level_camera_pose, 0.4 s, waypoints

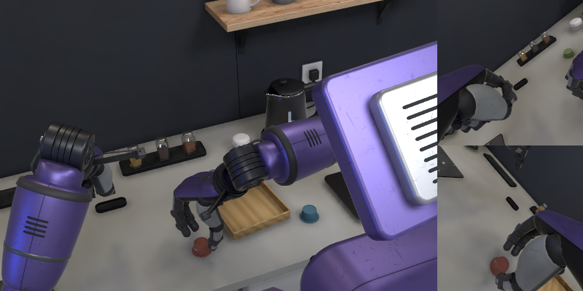R -122 1008 1021, -2 100 1, -70 -2 71, 62, tips 26 38 217, 41 126 220, 11 125 219, -17 70 116, -37 68 104. L -356 851 966, 0 100 0, 32 0 -95, 0, tips 57 -137 165, 50 -186 217, 9 -70 112, -18 -66 102, -39 -66 96. Camera 1069, -4 57 82, 100 7 0
R469752505498600501430498571062t500500500i500500500m500500500r500500500l500500500 L411713492500600500532500405000t500500500i500500500m500500500r500500500l500500500

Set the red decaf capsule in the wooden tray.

R470760505497600501430497571061i500499499l501500499 Li501493496
